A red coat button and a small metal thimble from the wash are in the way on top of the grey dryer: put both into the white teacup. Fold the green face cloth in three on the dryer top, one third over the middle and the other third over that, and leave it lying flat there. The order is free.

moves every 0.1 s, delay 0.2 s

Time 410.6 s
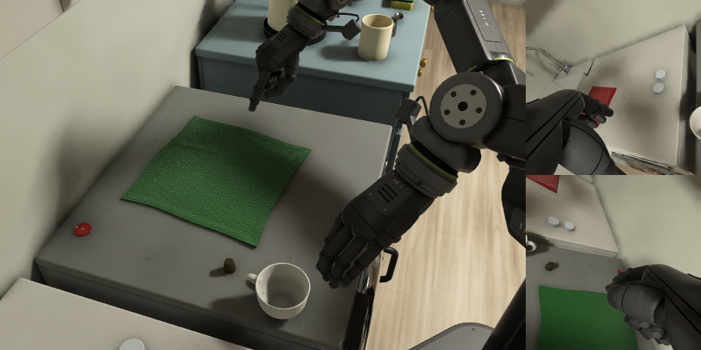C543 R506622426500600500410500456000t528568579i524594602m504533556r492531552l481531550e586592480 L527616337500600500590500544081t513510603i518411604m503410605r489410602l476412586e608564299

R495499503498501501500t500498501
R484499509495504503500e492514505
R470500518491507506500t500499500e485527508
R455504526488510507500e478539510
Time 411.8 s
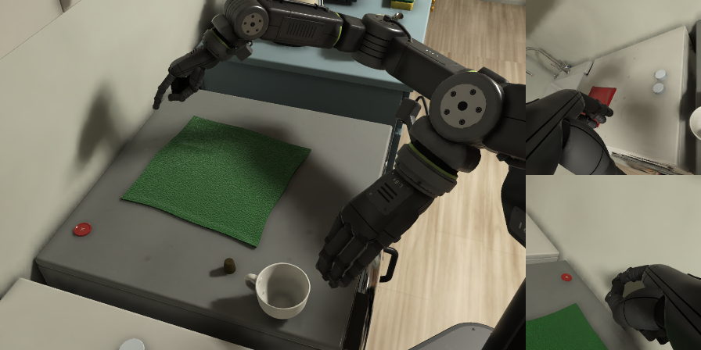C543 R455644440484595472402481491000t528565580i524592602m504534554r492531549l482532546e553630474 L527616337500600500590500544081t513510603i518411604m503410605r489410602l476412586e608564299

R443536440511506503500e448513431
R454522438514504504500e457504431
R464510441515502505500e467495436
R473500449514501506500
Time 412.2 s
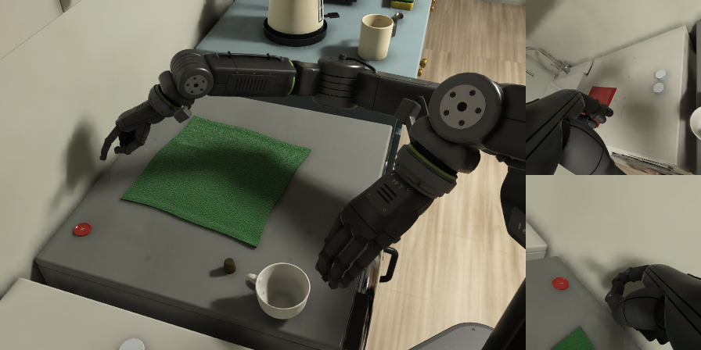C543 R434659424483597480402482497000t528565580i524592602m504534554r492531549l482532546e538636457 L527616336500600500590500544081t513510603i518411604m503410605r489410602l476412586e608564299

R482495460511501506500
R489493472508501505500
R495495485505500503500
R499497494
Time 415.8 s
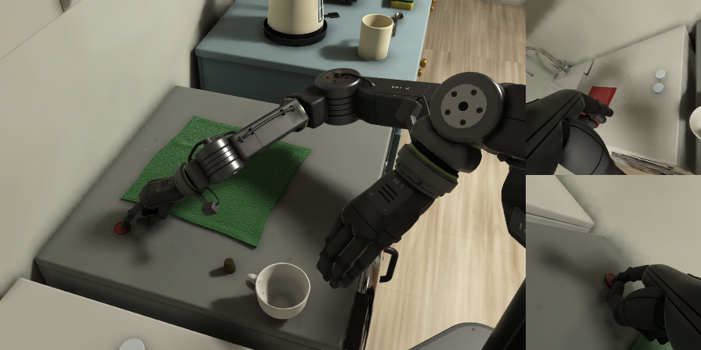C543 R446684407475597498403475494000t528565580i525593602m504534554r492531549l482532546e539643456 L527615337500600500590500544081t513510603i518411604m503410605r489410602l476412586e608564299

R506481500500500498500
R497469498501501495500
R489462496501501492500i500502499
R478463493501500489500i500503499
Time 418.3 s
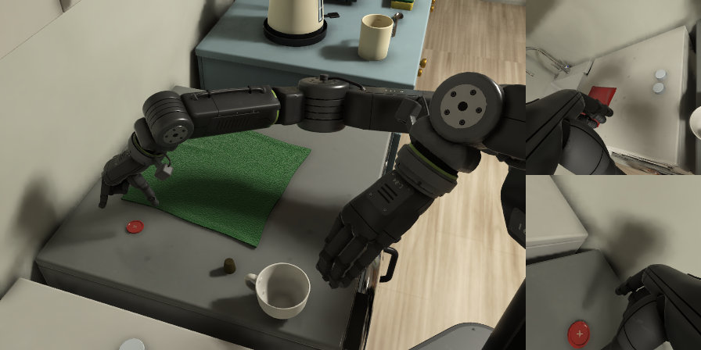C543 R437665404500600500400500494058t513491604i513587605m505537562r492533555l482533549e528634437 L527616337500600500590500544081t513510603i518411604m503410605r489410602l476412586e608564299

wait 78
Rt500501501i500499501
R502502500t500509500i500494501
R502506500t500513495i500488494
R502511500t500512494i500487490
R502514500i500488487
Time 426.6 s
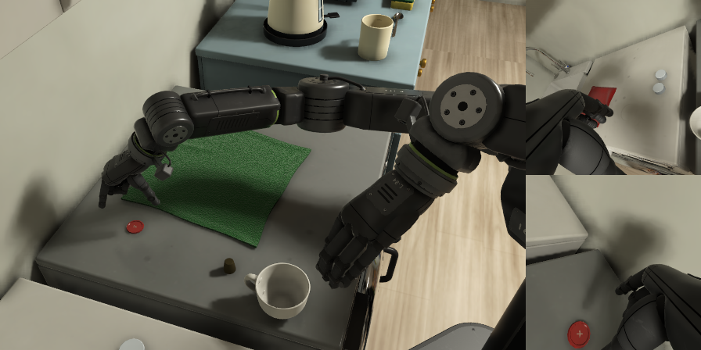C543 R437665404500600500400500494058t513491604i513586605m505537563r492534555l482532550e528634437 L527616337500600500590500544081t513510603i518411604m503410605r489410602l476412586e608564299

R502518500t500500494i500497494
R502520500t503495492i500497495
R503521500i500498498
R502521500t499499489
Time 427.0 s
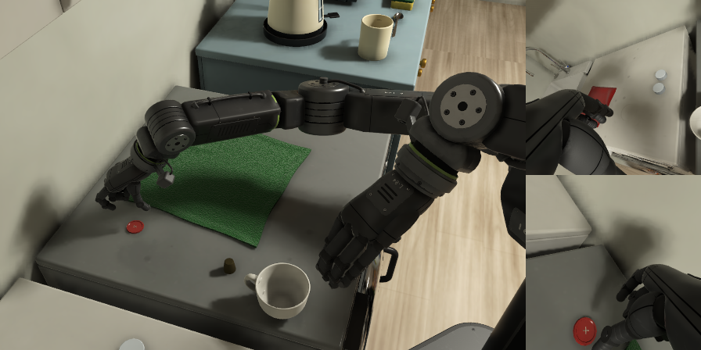C543 R437670404500600500400500494031t511509605i513570593m505537562r492534555l482532550e528637437 L527616337500600500590500544081t513510603i518411604m503410605r489410602l476412586e608564299

R502520500t500501494
R502517499t500504495
R502514499t500502500i500497499
R502511499t500506501i501493499m500500498r500501498l500501499
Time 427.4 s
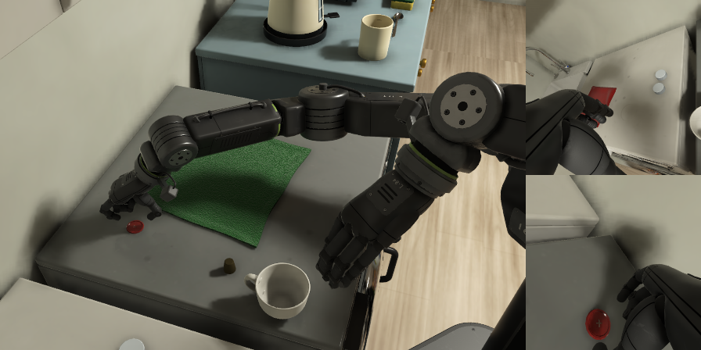C543 R437679404500600500400500494032t513508593i513568591m505537563r492534555l482532550e529641438 L527616337500600500590500544081t513510603i518411604m503410605r489410602l476412586e608564299

R501509500t499500500i500501500m500500499r499500500l500501500
R501507500t500500498m500499500r500500501
Rt499499498m500500501r500500501l500500501
hold
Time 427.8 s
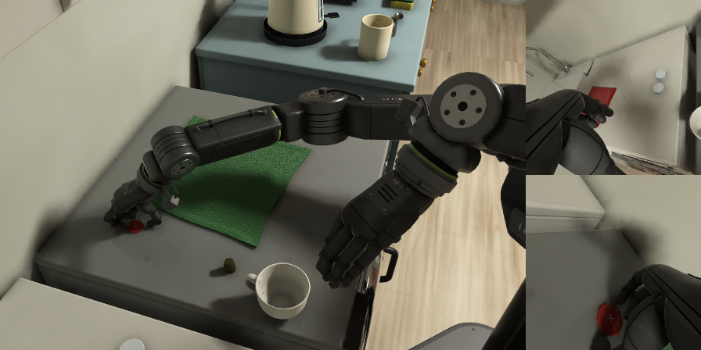C543 R438683404500600500400500494026t513512592i514564591m505537561r492534554l482533549e529642437 L527616337500600500590500544081t513510603i518411604m503410605r489410602l476412586e608564299

Rt500499500
hold
Rt501498500
Rt501502500i500498501
Rt501505500i500495501
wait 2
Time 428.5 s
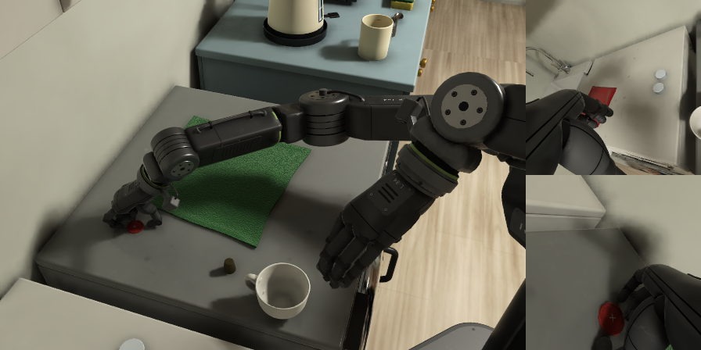C543 R437683404500600500400500494028t513511590i513567591m505537562r492534555l482533550e529642437 L527616337500600500590500544081t513510603i518411604m503410605r489410602l476412586e608564299

Rt500502500i500495500
hold
Rt500501500i500495501
Rt500501500i500496501
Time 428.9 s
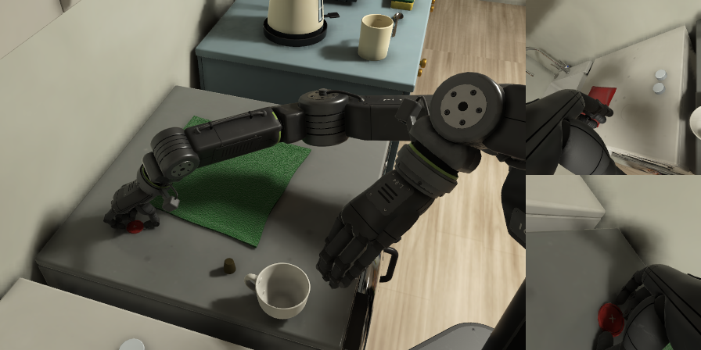C543 R437683404500600500400500494021t513516590i514563591m505537562r492534555l482533550e529642437 L527616337500600500590500544081t513510603i518411604m503410605r489410602l476412586e608564299

Rt500502500i500496501
Rt501504500i501496501
Rt500501500i500499500
Rt500503499i500497499m500500497r500500498l500500498
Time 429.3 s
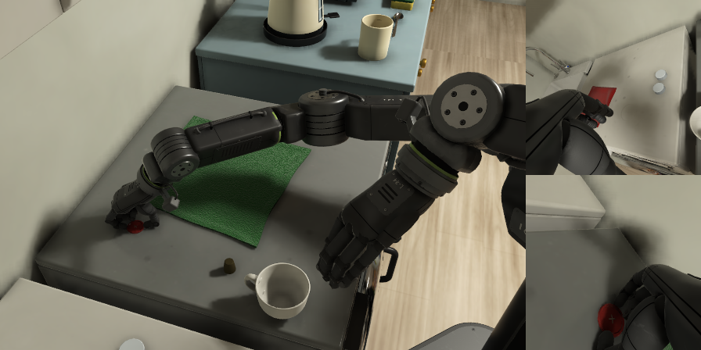C543 R437683404500600500400500494018t513517590i514559591m505537562r492534555l482533550e529642437 L527616337500600500590500544081t513510603i518411604m503410605r489410602l476412586e608564299

R502500500
R502492500t501504499i501496499r500500497e499494500
R502482500m500500497l501500498e499490501
R502465500500499500500e498484501
R504451498500497500500t500505499i500494499m500500497r500500498l501500498
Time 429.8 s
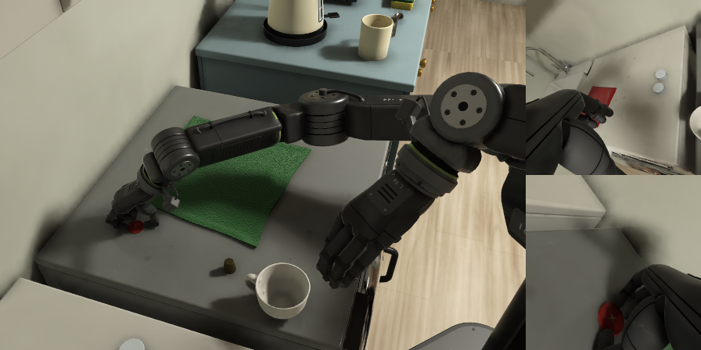C543 R437683404500600500400500494017t514518590i514559591m505537560r492534553l482533548e529642437 L527616337500600500590500544081t513510603i518411604m503410605r489410602l476412586e608564299

R513442493500493500500
R525442485500490500500m500500497r500500498l500500498
R543456473500487500500e508489522
R557474464500486500500m500500498r500500498l500500498e511488528
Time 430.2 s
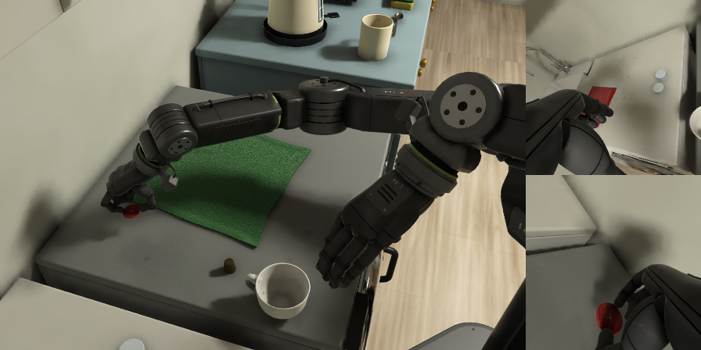C543 R439669403500600500400500491016t514519591i514559591m505537557r492534551l483533546e529636439 L527616337500600500590500544081t513510603i518411604m503410605r489410602l476412586e608563299

R566491459500485500500e513488530
R570498457500485499500i501494498m500501498r500501498l500501499e511486524
R571501457500486498500e507488515
R571501456500486498500e504488509
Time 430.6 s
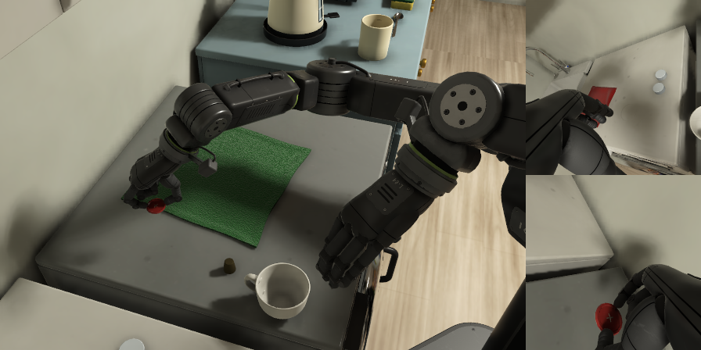C543 R455657392498600501403498475016t514519591i514559592m505537554r492534549l482533544e532631448 L527616337500600500590500544081t513510603i518411604m503410605r489410602l476412586e608563299

R571501456499486498500e502487504 Le499501500
R569500457499485498500r499501499l500501499e499486497
R566500459499485498500e497487494
R560500463500485498500e495490491
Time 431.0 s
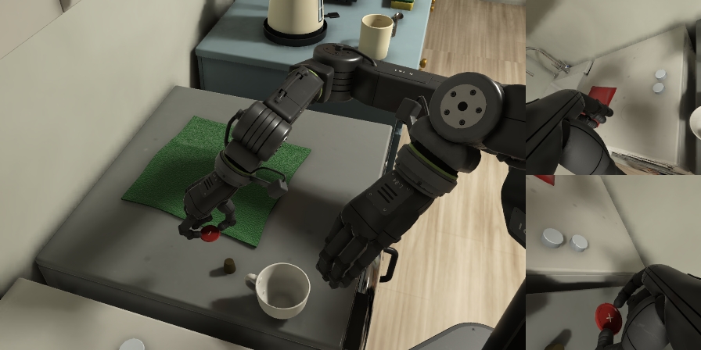C543 R480657376498600501409499459017t514519591i514559592m505538553r492535548l482534544e535627453 L527616337500600500590500544081t513510603i518411604m503410605r489410602l476412586e608564299

R550500470500485499500e495494490
R538500476500486499500e495497490
R524500485e497497494
R512500493500495499500e498500496
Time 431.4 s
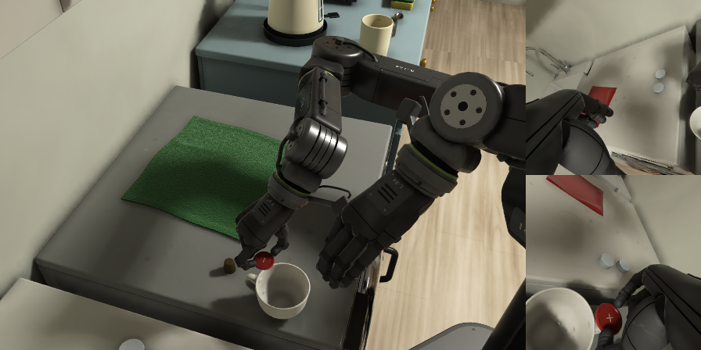C543 R501657363499600500418499443017t514519591i514559592m505538552r491535547l482535543e534623451 L527616337500600500590500544081t513510603i518411604m503410605r489410602l476412586e608564299

Re500499500
hold
hold
hold
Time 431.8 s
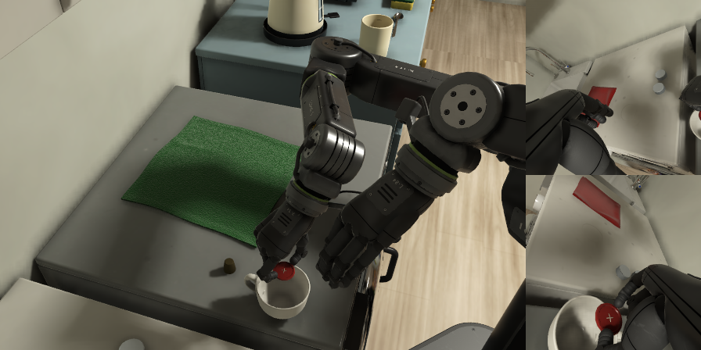C543 R506657359500600500423500437017t514519591i514559592m505538552r491535547l482535543e533622449 L527616337500600500590500544081t513510603i518411604m503410605r489410602l476412586e608564299

R501510500
R501522501
R502529501
R502527501t500503499i501496498r500501500
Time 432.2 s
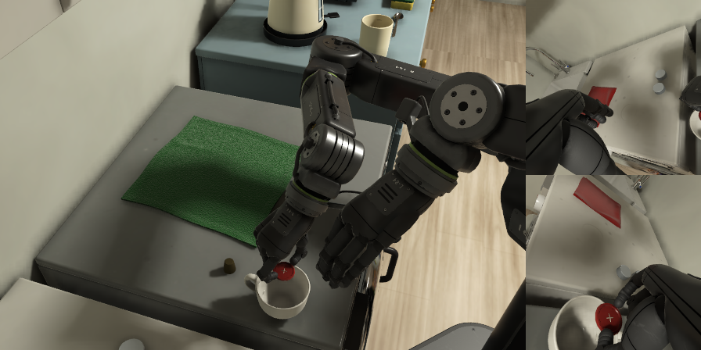C543 R506658359500600500423500436017t514519591i514559592m505538552r491535547l482535543e533622449 L527615337500600500590500544081t513510603i518411604m503410605r489410602l476412586e608564299

R502517500t500501500i500498500r500501500
Rt500499500i500501500r500499500
Rt500498500i500502500r500499500
Rt500497500i500503500
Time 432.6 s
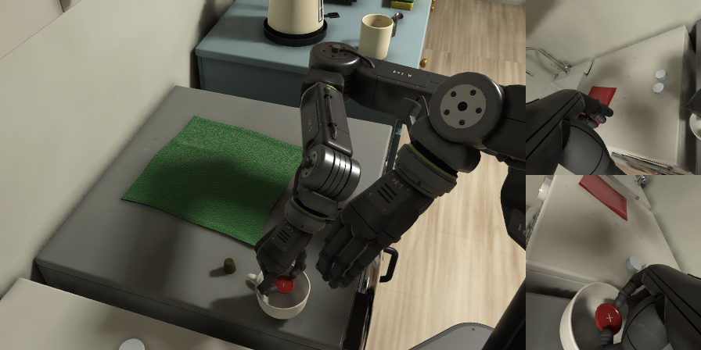C543 R506668360500600500423500436017t514519591i514559592m505538552r491536547l482535543e533626450 L527616337500600500590500544081t513510603i518411604m503410605r489410602l476412586e608564299

Rt499496500i499505500m500499504r500500502l500499502
Rm500500505r500499503l501498503
Rm500500505l500498504
R501498500m500500505r500499505l500499502
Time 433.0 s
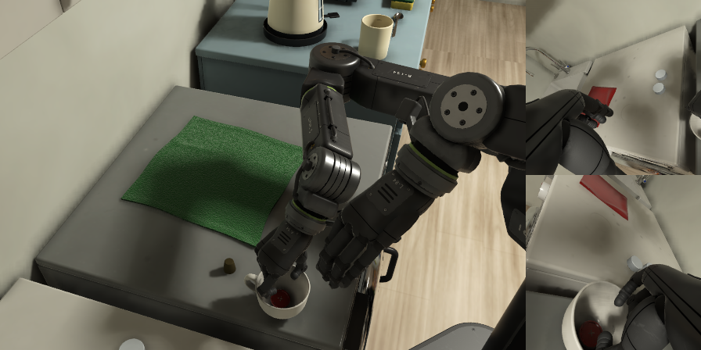C543 R506668360500600500423500436021t514516591i514562592m505538553r491535548l482535543e533626450 L527616337500600500590500544081t513510603i518411604m503410605r489410602l476412586e608564299

R501491500m500500504l500500501
R501484499t500501500m500499504l501500501
R501478499r500500502
R501478499r500500502l500500501
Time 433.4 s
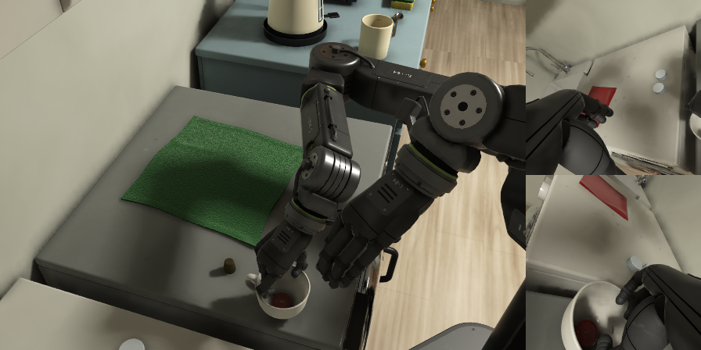C543 R506667360500600500423500436024t513514591i513564592m505537560r492534553l482533547e533626450 L527616337500600500590500544081t513510603i518411604m503410605r489410602l476412586e608564299

R501484500l500500501
Rl500500501
Rl500500501
Rl500500501
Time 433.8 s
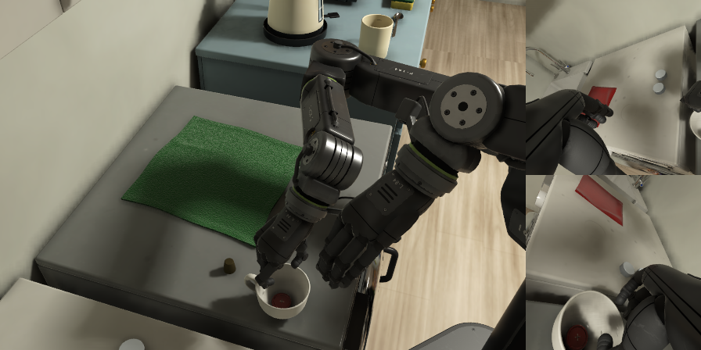C543 R506660360500600500423500436023t513515591i513564592m505536562r492534555l482533548e533624450 L527616337500600500590500544081t513510603i518411604m503410605r489410602l476412586e608564299

Rl500500501
hold
Rl501500501
hold
R501500499
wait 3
Rt501499501i500501502m500500501
Rt501496506i500506508m499501510
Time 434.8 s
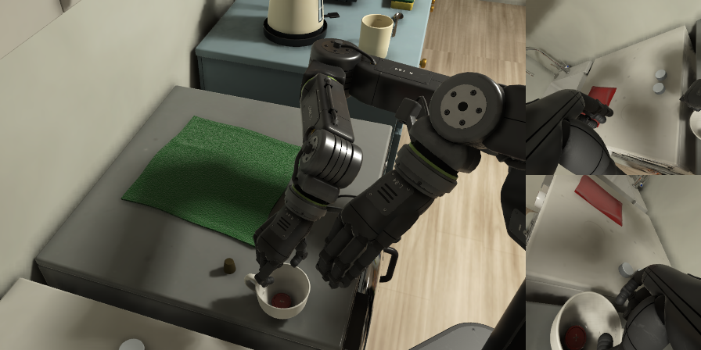C543 R506660360500600500423500436022t513515591i513564592m505536562r492534556l482533550e533624450 L527616337500600500590500544081t513510603i518411604m503410605r489410602l476412586e608564299

Rt501487512i502515512m499512529
Rt500479511i505521510m499531539
Rt501480507i506517505m501549532
Rt500486501i505507501m501539515
Rt499494499i503503499m501524502
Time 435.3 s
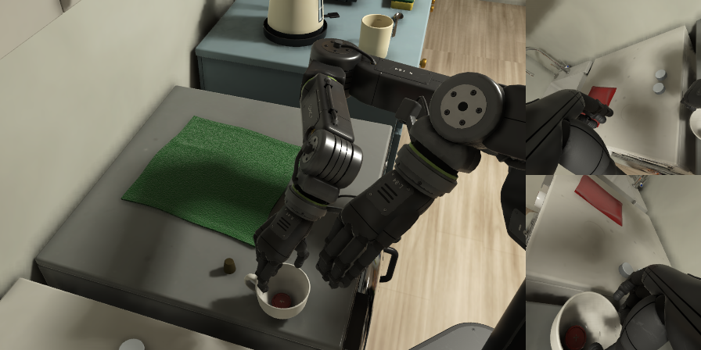C543 R506660360500600500423500436047t514503602i515580604m504546590r492534556l482533550e533624450 L527616337500600500590500544081t513510603i518411604m503410605r489410602l476412586e608564299

Ri501501500m500511500
Rm500506500
hold
hold
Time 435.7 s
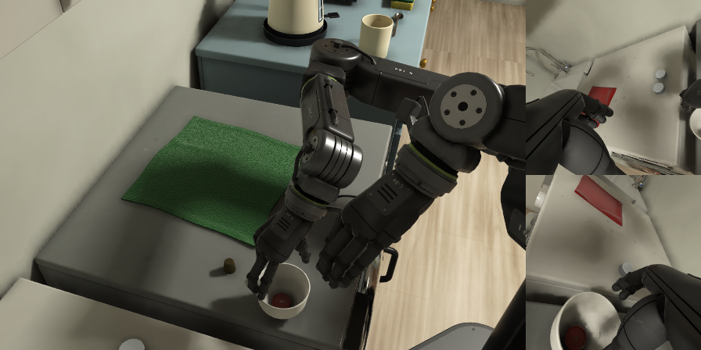C543 R506660360500600500423500436080t513490603i520589604m505586605r492534556l482533550e533624450 L527616337500600500590500544081t513510603i518411604m503410605r489410602l476412586e608564299

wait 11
R494497506500502500500t500511502i500495501m500495500
R485496513500504500500t500516502i500490501m500489500
R474495522500506500500t500516501i500488500m500488500
R466497528500506500500t500512500i500489500m500488500
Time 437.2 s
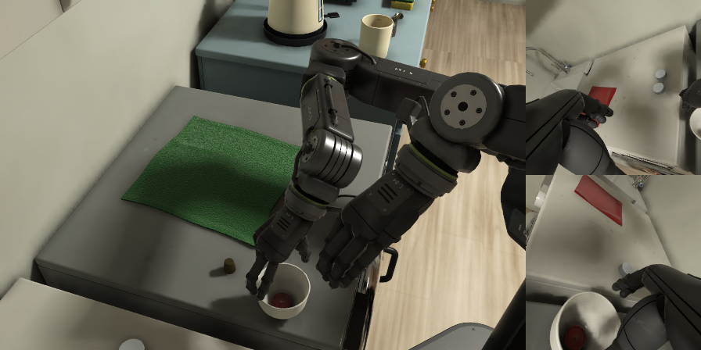C543 R506660360500600500422500437080t513491603i520588605m505589605r492534556l482533550e533624450 L527616337500600500590500544081t513510603i518411604m503410605r489410602l476412586e608564299

R462499532500507500500t500510500i500489500m500488500
R461502532500506500500i500493500m500489500e508500513
R467504528500506501500i500495500m500495500
R474505522500506501500t500501500i500499500
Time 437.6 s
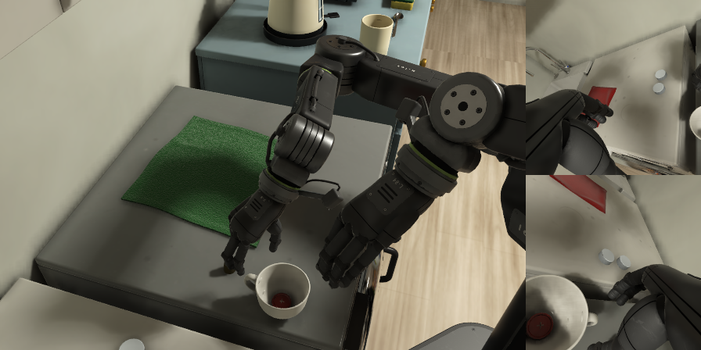C543 R494659369501600500418501443052t513509605i520573605m505573605r492534556l482533550e536624455 L527616337500600500590500544081t513510603i518411604m503410605r489410602l476412586e608564299

R485504513t500505499i500498500m500499500r500500499
R494501506t499500500i500498500m500498500r500501500
R500499501t500502500r500500499
Rt500498500i500498500r500500501
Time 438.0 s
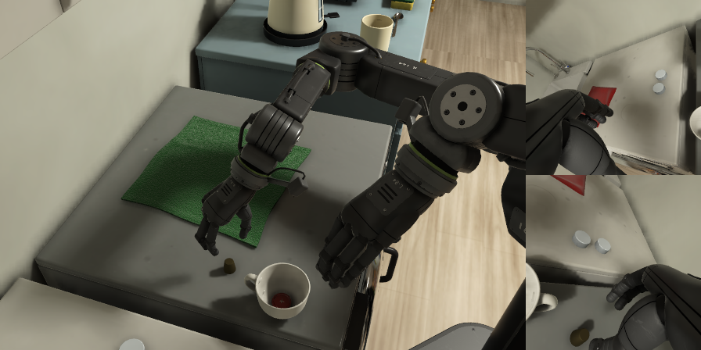C543 R484661378501600500414500448042t513514605i520569605m505568605r492534555l482533550e538624458 L527616337500600500590500544081t513510603i518411604m503410605r489410602l476412586e608563299

hold
R501501499
R502510499
R502522500
R502534500r500500499
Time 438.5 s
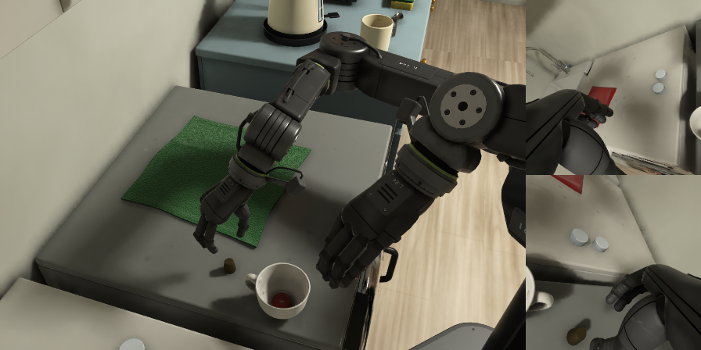C543 R484661378500600500414500449040t513513604i520566605m505566605r492534556l482533550e538625458 L527616337500600500590500544081t513510603i518411604m503410605r489410602l476412586e608563299

R502540500
R501537500
R501529500
R501517500
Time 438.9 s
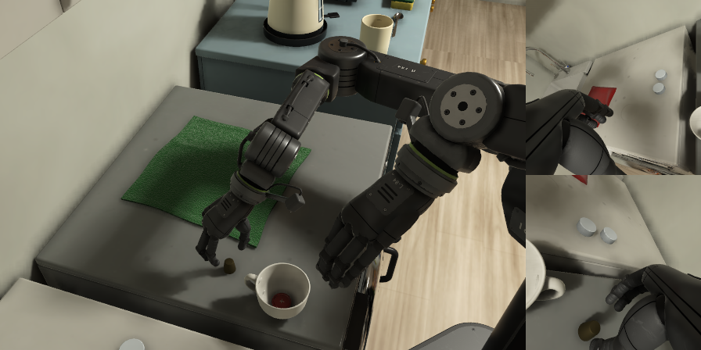C543 R484671378500600500414500449040t513513604i520566605m505566605r492534555l482533550e538628458 L527616337500600500590500544081t513510603i518411604m503410605r489410602l476412586e608563299

R502507499
hold
Rt500503500i500497500m500497500
Rt500505500i500495500m500495500
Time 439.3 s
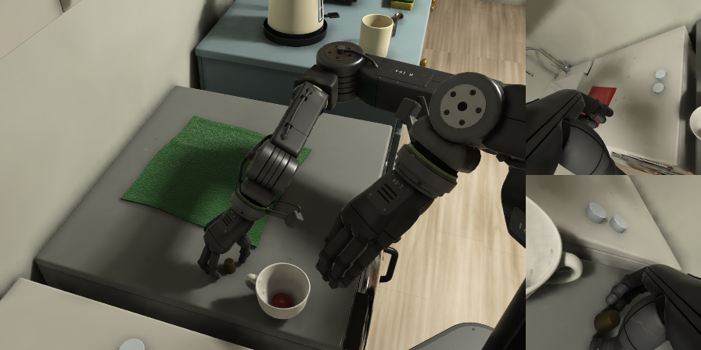C543 R484679379500600500414500449040t513513604i520566605m505566605r492534555l482533550e538631458 L527616337500600500590500544081t513510603i518411604m503410605r489410602l476412586e608563299

Ri500495500
Rt500504500i500495500m500495500
Rt500504500i500495500m500495500
Rt500504500i500495500m500495500
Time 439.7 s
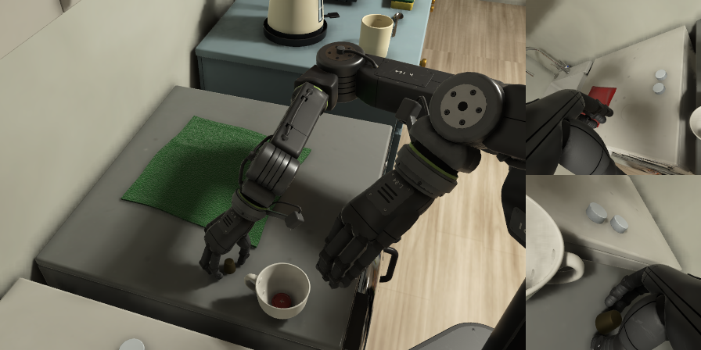C543 R484679378500600500414500449032t513517604i520562605m505562605r492534555l482533550e538631458 L527616337500600500590500544081t513510603i518411604m503410605r489410602l476412586e608563299

Rt500504500i500495500m500495500
Rt500504500i500495500m500495500
Rt500504500i500495500m500495500
Rt500504500i500495500m500495500
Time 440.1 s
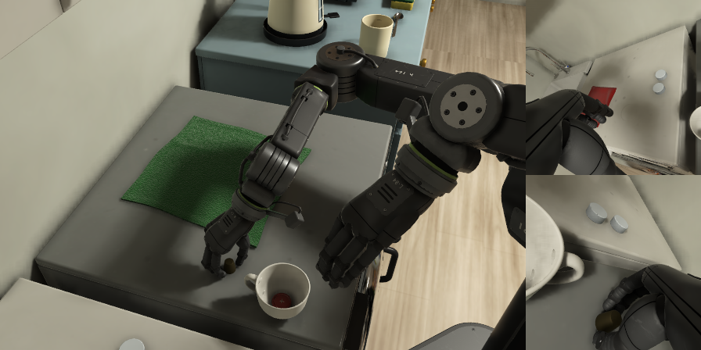C543 R484679378500600500414500449022t513521604i520556605m505556605r492534555l482533550e538631458 L527616337500600500590500544081t513510603i518411604m503410605r489410602l476412586e608563299

Rt500504500i500495500m500495500
Rt500501500i500499500m500499500
Rt500506498i500498498m500498498
Rt501511497i499496498m500496498r500500498l500500498
R501498500t501513496i499494498m500495497
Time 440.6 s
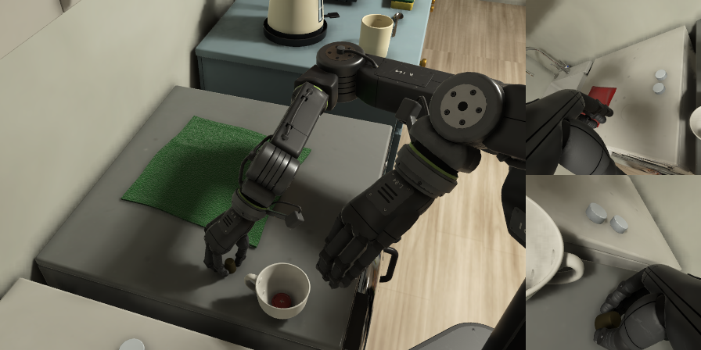C543 R484679378500600500414500449015t513523605i520551606m505551606r492534555l482533550e538631458 L527616337500600500590500544081t513510603i518411604m503410605r489410602l476412586e608563299

R501492500r500500497
R501484500m500494497l501500498
R501473500500499500500m500494498r500500498
R502463499500497500500i499493498r500500498l501500498e499487500
